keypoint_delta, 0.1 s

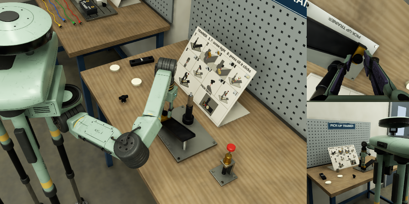R 56 954 943, 0 100 1, -86 0 51, 33. Base. Camera 1037, 0 69 73, 100 -1 0

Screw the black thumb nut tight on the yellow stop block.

R500500500502499503499500498
